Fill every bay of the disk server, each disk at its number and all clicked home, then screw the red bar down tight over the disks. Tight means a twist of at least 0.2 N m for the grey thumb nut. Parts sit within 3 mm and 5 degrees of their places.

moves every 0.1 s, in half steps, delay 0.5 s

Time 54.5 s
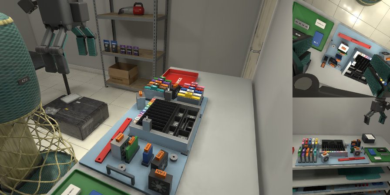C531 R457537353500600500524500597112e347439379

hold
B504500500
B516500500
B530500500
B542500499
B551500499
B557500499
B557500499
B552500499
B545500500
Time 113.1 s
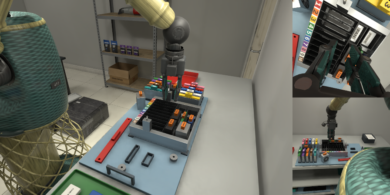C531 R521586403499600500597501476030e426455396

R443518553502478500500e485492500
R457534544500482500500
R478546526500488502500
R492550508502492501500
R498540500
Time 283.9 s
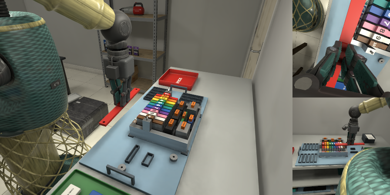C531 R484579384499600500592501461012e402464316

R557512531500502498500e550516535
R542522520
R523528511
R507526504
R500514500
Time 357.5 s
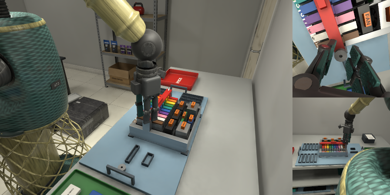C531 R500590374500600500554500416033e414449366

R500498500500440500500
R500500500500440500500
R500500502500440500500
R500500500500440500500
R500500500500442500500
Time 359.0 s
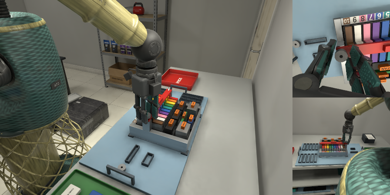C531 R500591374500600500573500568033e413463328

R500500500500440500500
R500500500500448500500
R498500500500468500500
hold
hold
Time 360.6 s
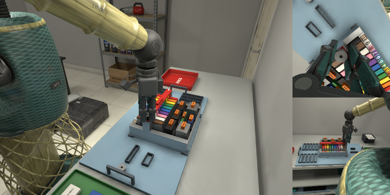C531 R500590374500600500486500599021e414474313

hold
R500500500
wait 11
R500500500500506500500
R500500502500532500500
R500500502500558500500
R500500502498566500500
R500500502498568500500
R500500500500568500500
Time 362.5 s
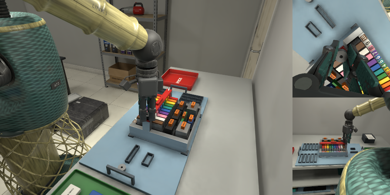C531 R500590374500600501488499599021e414474313

R500500500500568500500
R500500502498568500500
R500498502498568500500
R500498502498568500500
R500498502498566500500
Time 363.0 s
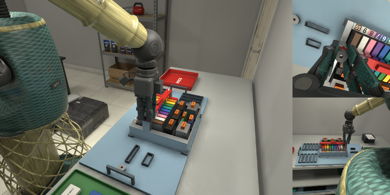C531 R500591374500600501540499591021e414467323

R500498502499568502500
R500498502499562502500
R500498502498536500500
hold
hold
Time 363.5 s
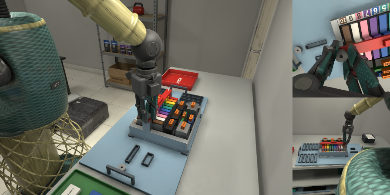C531 R500591374500600501591499542020e413456343

R500498502500498500515e502488541
R500498502500498500512e504478581
R500498502498500500500e504484573
hold
hold
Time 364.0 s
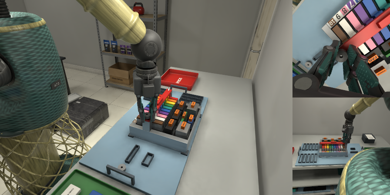C531 R500591374500600501599500513020e413453352

hold
hold
hold
hold
hold
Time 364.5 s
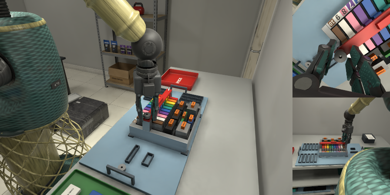C531 R500590375500600500599500514033e414450364

hold
hold
R500500502500500500467
hold
hold
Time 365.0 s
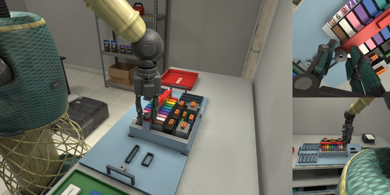C531 R500590374500600500599500514033e414450364

hold
hold
hold
hold
R500500500
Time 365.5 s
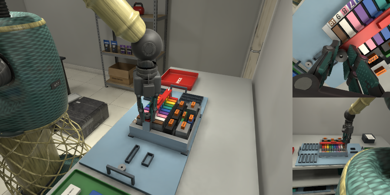C531 R500590374500600500599500514021e414450364

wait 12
R500500500500502500500
R500500500500514500500
R500500500500526500500
R500500500500530500500
R500500502500530500500
R499500502500530500500
R499500502500530500500
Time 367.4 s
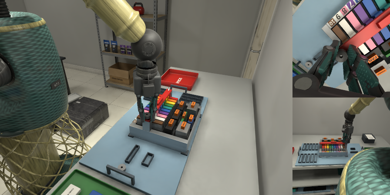C531 R500590374500600500599500512021e414450364

R498498500498530500500
R500498500498530500500
R500498500500530500500
R498498500500530500500
R498498500500530500500
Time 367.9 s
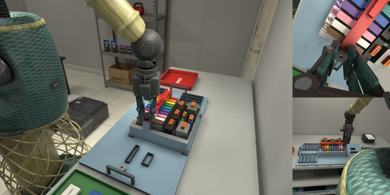C531 R500590374500600501599500483021e414449372

R499498502498530500500
R500498502498530500500
R499498502500530500500
R500498502500530500500
R500498500500530500500
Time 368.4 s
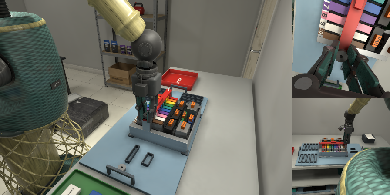C531 R500590374500600501590500456021e415448380

R500498500500530500500
R500498500500528500500
R500498502500516500500
hold
hold
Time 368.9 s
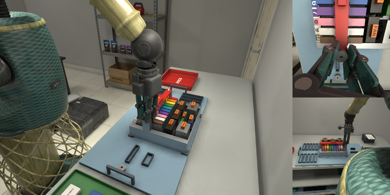C531 R500590374500600500573500432021e415448388

R500500500500500500514
R500500500500500500512
hold
hold
hold
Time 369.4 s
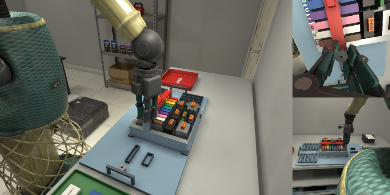C531 R500590374500600501561500421021e416449393

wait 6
R500498500500494500500
R498498500500472500500
R498500500500450500500
R500500500500440500500
R500500500500440500500
R500500500500440500500
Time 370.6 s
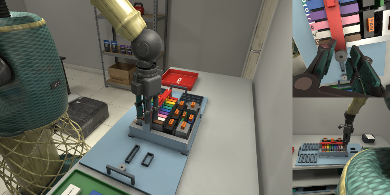C531 R500591374500600501561500421033e416449393

R500500502500440500500
R500500500500440500500
R498500500500440500500
R498500500500440500500
R500500500500440500500
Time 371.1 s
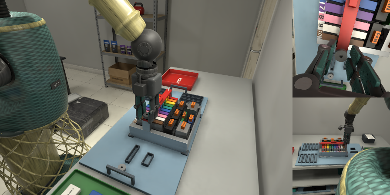C531 R500590374500600501589500454033e415448383

R500500500500440500500
R500500500502440500500
R500500502500440500500
R500500500500440500500
R500500502500440500500
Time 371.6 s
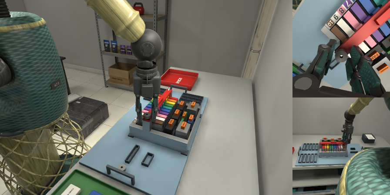C531 R500590374500600500599500511033e414449369

R500500500500440500500
R500500500500440500500
R500500500500440500500
R500500502500442500500
R499500502500442500500
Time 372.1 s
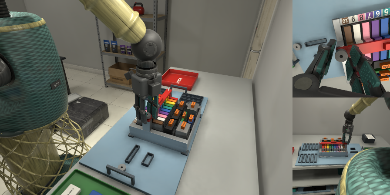C531 R500590374500600501577500564033e413452355

R498500500500440500500
R500500500500440500500
R500500500500440500500
R500500502500440500500
R500500502500440502500
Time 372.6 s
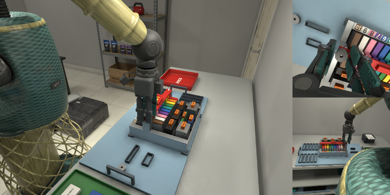C531 R500590374500600500529500596033e413456341

R500500500500442500500
R500500500500448500500
R499500502500468500500
R500500502500490500500
hold
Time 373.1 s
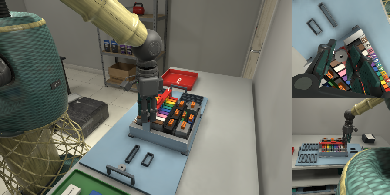C531 R500590374499600500466500594033e414464327

R500500500
hold
hold
hold
R498500500500500500467
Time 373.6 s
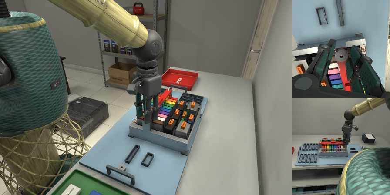C531 R500590374499600500438500579033e414467322

hold
hold
hold
hold
hold
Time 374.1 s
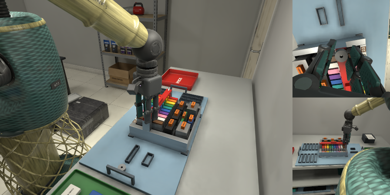C531 R500590374499600500439500579032e414467322

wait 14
R500500502500508500500
R500500502500536500500
R500500502500564500500
R500500502500576500500
R500500502500578500500
R500500502498576500500
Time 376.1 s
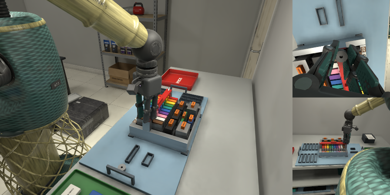C531 R500591374499600500439500579021e414467322

R500500502498576500500
R500500502498574500500
R500500502498572500500
R500498502498570500500
R500498502499570502500
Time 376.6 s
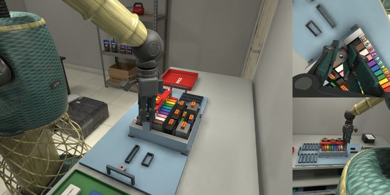C531 R500591374499600501497499600021e413458339

R500498502498568500500
R500498502498568500500
R500498502498568500500
R500498502498568500500
R500498502498566500500
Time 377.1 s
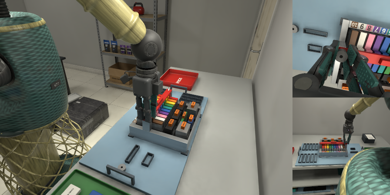C531 R500591374500600501557499582021e413452353

R500498502498566500500
R500498500500564502500
R500498500500564502500
R500498500498564500500
R500498502498564500500
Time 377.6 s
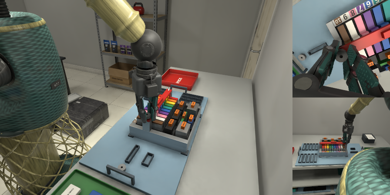C531 R500591374500600501595500530021e414449372

R500498502498564500500
R500500500500500500500
hold
hold
hold
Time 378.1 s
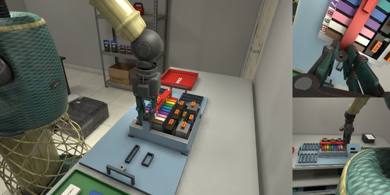C531 R500591374500600501595500469021e416448389

hold
R500500500500500500515
R500500500500500500513
hold
hold
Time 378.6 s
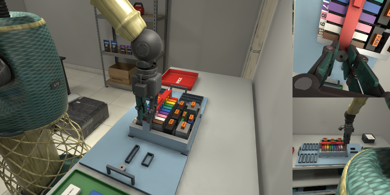C531 R500591374500600501590500457021e416449393

hold
hold
hold
hold
hold
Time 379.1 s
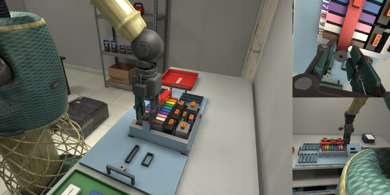C531 R500591374500600501590500457034e416449393

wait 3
Re497496470
Re494496442
Re494496434
Re494498434
Re496502435
Re496504435
Re496506435
Re496508433
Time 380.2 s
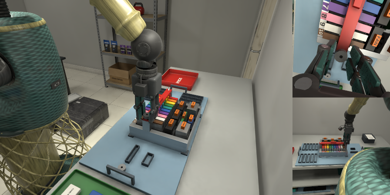C531 R500591374500600501590500457034e415448387

Re496510441
hold
hold
hold
hold
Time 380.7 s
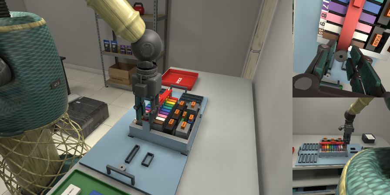C531 R500591374500600501590500457034e414449369

hold
R500500500500496500500
R500500500500474500500
R500500500500452500500
R500500498500442500500
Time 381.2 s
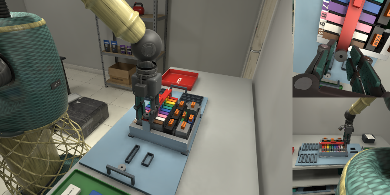C531 R500591374500600501590500457034e414450362

R498500500500440500500
R499500502500438500500
R499500502500440500500
R500500500500440500500
R500500502500440500500
